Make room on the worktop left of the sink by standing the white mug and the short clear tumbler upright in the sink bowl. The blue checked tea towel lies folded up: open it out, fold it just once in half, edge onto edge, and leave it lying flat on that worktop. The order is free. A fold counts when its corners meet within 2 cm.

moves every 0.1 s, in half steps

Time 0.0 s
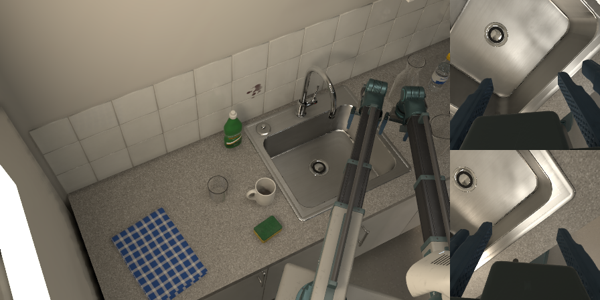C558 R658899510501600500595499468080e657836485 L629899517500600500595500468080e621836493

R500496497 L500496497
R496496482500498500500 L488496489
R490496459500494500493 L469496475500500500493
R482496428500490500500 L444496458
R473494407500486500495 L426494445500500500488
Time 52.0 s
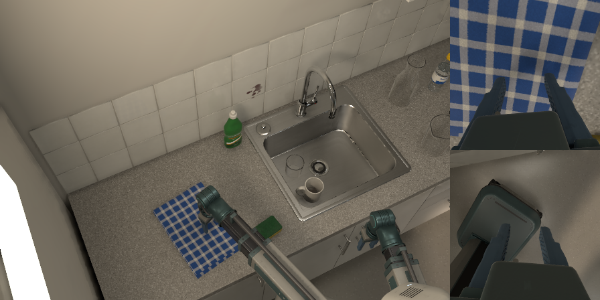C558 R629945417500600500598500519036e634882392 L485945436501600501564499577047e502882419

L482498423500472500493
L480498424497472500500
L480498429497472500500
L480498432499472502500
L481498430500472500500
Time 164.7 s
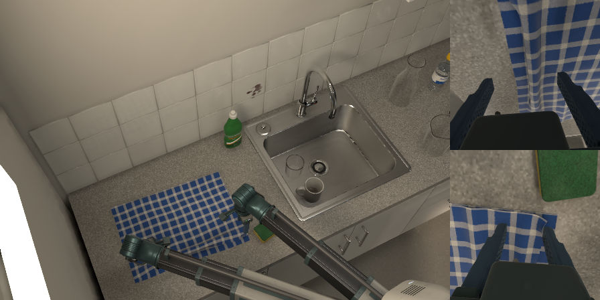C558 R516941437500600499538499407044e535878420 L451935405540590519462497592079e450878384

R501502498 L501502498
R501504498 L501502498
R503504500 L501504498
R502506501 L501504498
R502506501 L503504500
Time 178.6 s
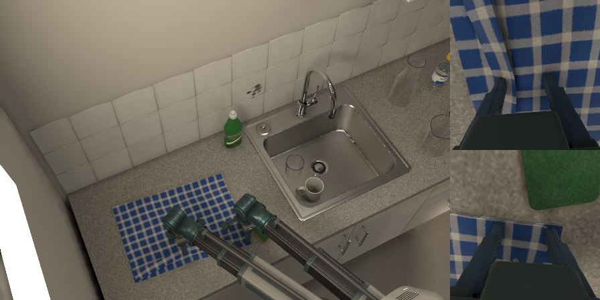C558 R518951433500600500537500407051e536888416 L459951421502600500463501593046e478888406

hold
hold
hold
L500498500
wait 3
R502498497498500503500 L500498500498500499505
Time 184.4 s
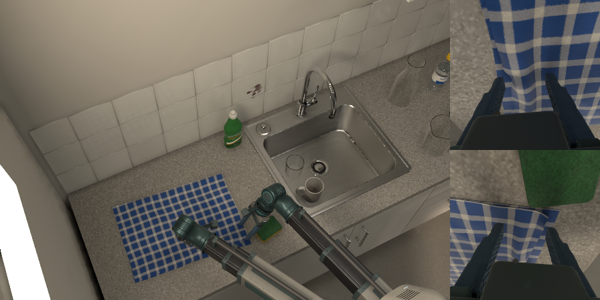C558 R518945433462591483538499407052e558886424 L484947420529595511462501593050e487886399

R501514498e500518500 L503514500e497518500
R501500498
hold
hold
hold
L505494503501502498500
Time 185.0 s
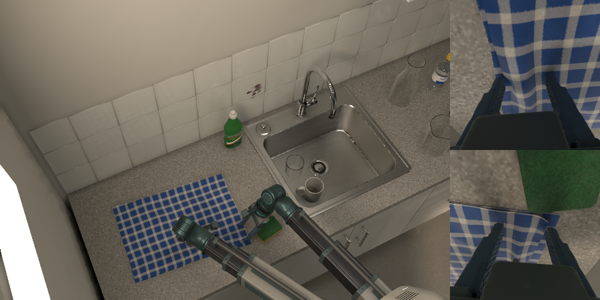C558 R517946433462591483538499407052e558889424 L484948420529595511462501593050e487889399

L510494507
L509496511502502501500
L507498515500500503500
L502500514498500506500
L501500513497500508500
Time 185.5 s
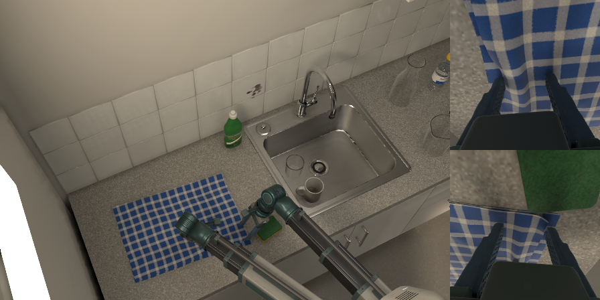C558 R517946433462591483538499407052e558889424 L486949424527596511463500593050e488889402

L499502512497500508500
L499502509497500508500
L498504506496500509500
L498504503497500510500
L500504500496500512500
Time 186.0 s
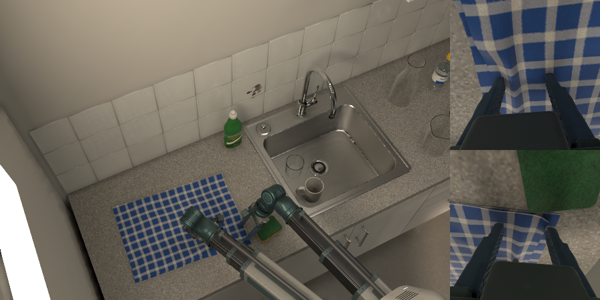C558 R518946433462591483538499407052e558888424 L485950426519598507463500593050e492888405

L501504498495500514500
L501502498495500514500
L500502497494500515500
L501502498494500515500
L503500500494500515500
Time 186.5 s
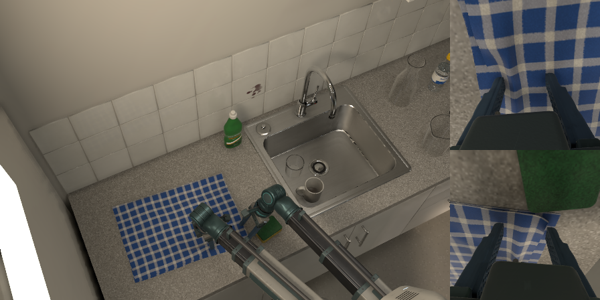C558 R518946433462591483538499407052e558888424 L485951426506600502463500593050e499888407

hold
hold
L501498498
hold
L501496498500500500500
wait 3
L502496501500500500505
L502496501498500499510
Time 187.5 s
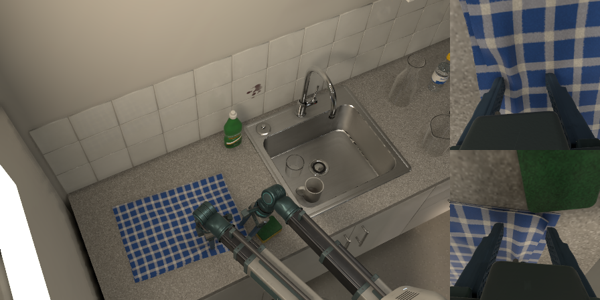C558 R518946433462591483538499407052e558888424 L485951426503600500463501593050e501888408

L504496498
L503496495501500498508
L503498492
L503498492500500500505
L504496491
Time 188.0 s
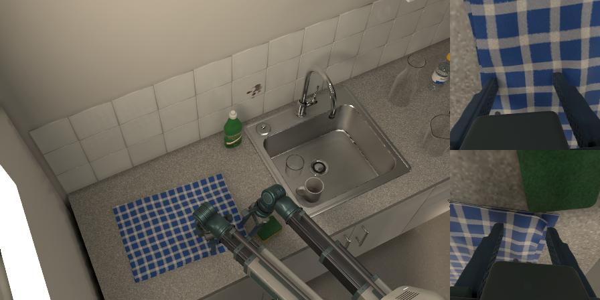C558 R518946433462591483538499407052e558888424 L485951425503600500463501593069e501888408

L503496492498500499506
L503496492
L503498492
L504498491
hold
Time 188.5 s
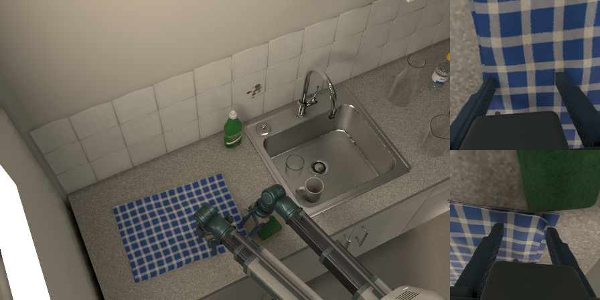C558 R518946433462591483538499407052e558888424 L486951424503600500463501593074e502888406

L503496495
hold
hold
R504496488502500501472 L503496495500498497500
R506498477 L503496495499498494500
R508500471502500497500
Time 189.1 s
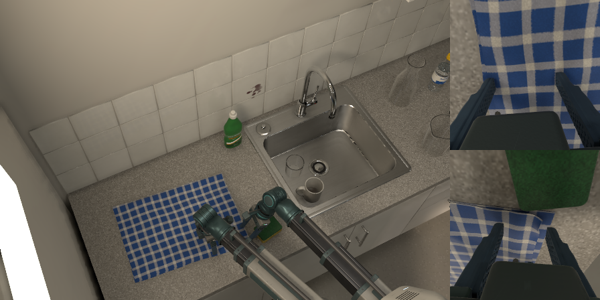C558 R518946430461591484538500407048e559888421 L486951424505600500463501593075e501888406

R509504474503500492500 L502496497501500496500
R507508480504500488500 L502496497502500494497
R505510489506500485500 L502496497500500493490
R503510495507500483500 L502496497499500494490
R502510497507500483500 L502496497500500497505
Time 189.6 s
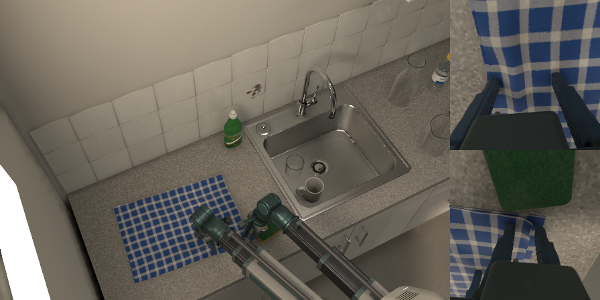C558 R519949427473596489538500407024e555888416 L486951423508600502463501593065e499888405

R501508498507500483500 L502496497498500499509
R500506500506500485500
R500504500505500486500
R502502501505500489500
R503500500
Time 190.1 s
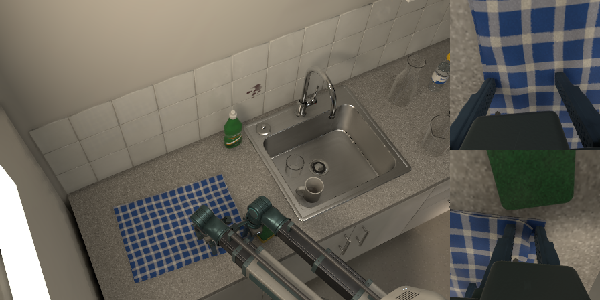C558 R519950427485599493538500407024e547888413 L486951423508600501463502593074e499888405

hold
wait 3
R501498498501500496493
R500500500502500494486
R499500502502500494500
R500498503502500497483
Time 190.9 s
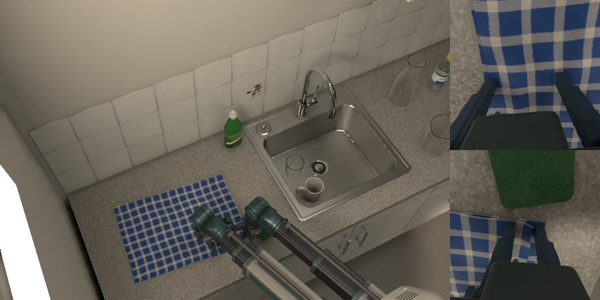C558 R519951427488599494538499407024e545888413 L486951423508600501463502593074e499888405

R500498503
R500498503500500500493
R499498504500500500495
R499498504
R500498503
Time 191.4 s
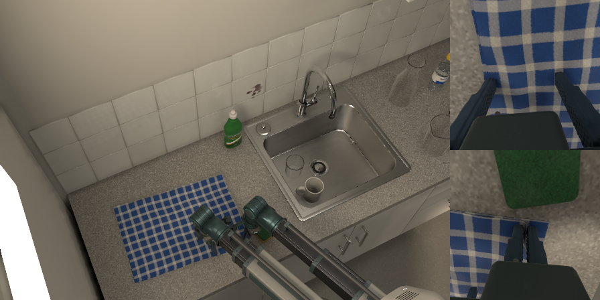C558 R519951428489599495538499407004e544888414 L486951423508600501463502593074e499888405

hold
R502498501
hold
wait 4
R501494498495500511500
R500488497490500520500
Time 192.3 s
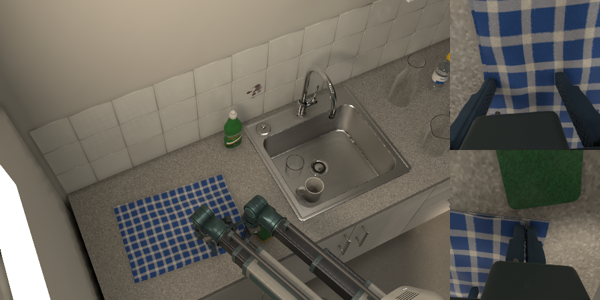C558 R519951429486599494538499407002e546888415 L486951423508600501463502593074e499888405

R501484496489500526500
R502480494490500527500
R504478491491500526500
R505478489491500523500
R504484488494500515500
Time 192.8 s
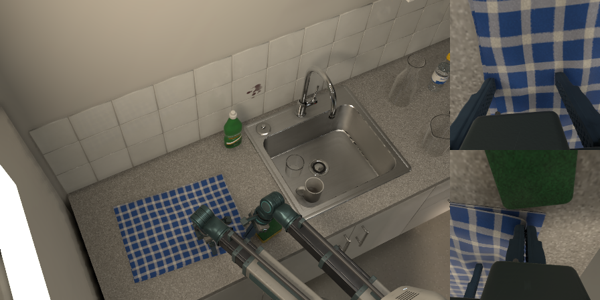C558 R519946427464592485538500407002e558888417 L486951423508600501463502593074e499888405

R504490488497500508500
R504496488499500502500
R504498491500500497500
R505500493
hold
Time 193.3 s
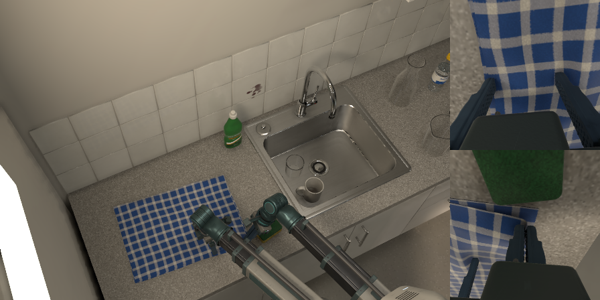C558 R519946425463591484538499407002e560888415 L486951423508600501463502593074e499888406

hold
hold
R501498498502500501500 L501496498507500490500
L501492498511498481500
L501486498513498475500
L503482500511500474500
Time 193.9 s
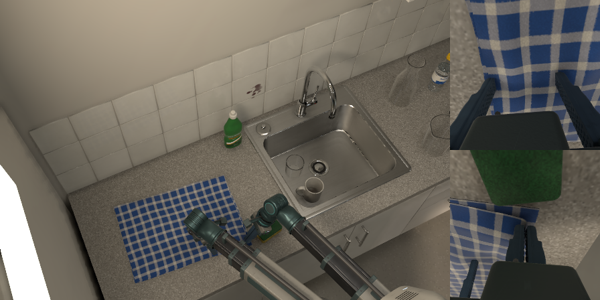C558 R519946424462591484538500407002e560888415 L486950423519598507462500593074e494888403

R504498498502500497500 L501480498510500475500
R504502498503500495500 L500480500509500477500
R503506500504500491500 L500482500507500483500
R503510500505500486500 L501488498505500489500
R503510500507500483500 L502490497502500494500
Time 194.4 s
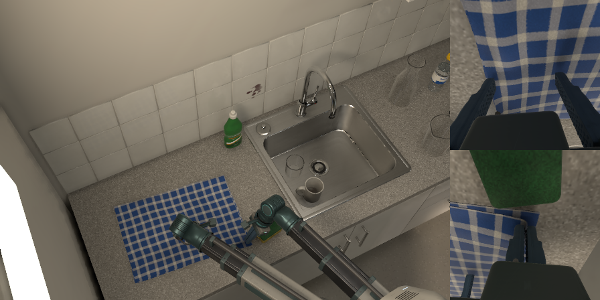C558 R520948425469594487538500407002e557888414 L486946423536592514462500593074e484888400

R503510500507500483500
R503508500508500481500
R503506500507500483500
R503504500508500486500
R503502500507500487500
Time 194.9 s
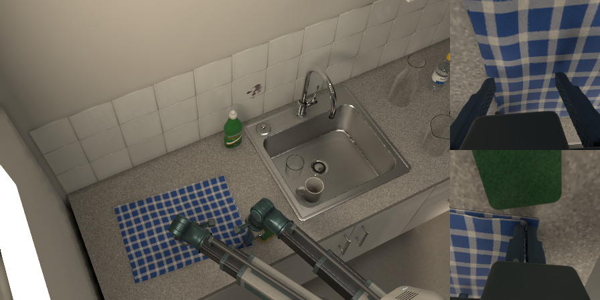C558 R520950425483598493538500407002e549888411 L486946423537592514462501593074e483888400

hold
hold
hold
hold
R502496501498500499514
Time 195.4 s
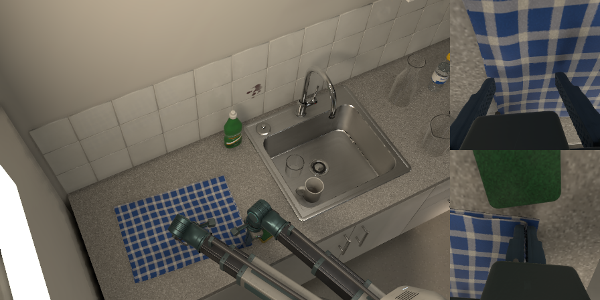C558 R520951425486599494538500407002e548888410 L486946423537592514462501593074e483888400

R503496500498500499522
R503496495
R505496489500500500521
R507496487499500502500
R507496487
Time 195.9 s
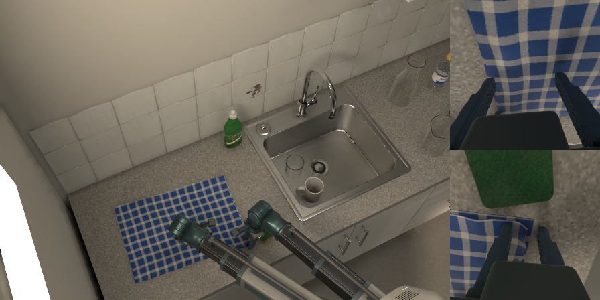C558 R521951423486599493538499407030e548888409 L486946423537592514462501593074e483888400

R505496489499500504500
R504496491499500504500
R505496493
hold
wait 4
R501490498e499492502 L501490498e497492500
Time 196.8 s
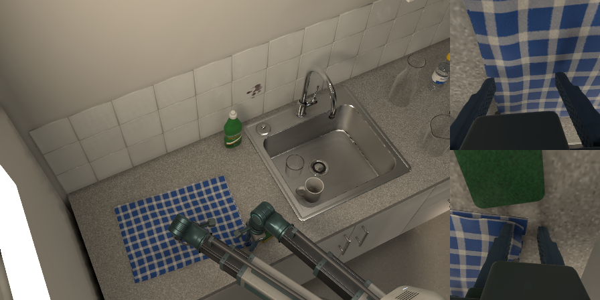C558 R522950421484599493538499407030e550888408 L486946423537592514462501593074e483888400

R501476498e499480502 L501476498e497480500
R501460498e500464500 L501460498e497464500
R501446498e502456501 L501446498e496456499
R501438498e503454502 L501436498e491454499
R503438500e503454502 L503438500e493454500
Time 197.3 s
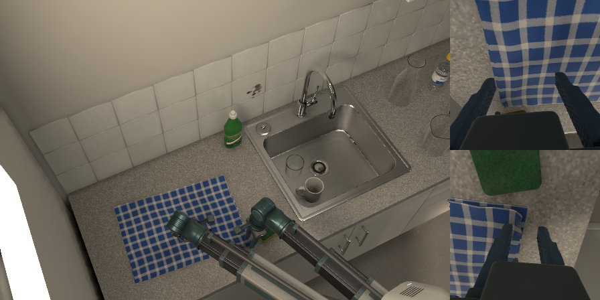C558 R522941421484598492538499407030e550879408 L486937423538591515462501593074e483879400

R503440500e502454501 L503440500e497454500
R501438498e500454500 L503442500e497454500
R501440498e499454502 L501442498e497454500
R501440498e499454502 L501442498e497454500
R503438500e499454502 L501440498e497454500
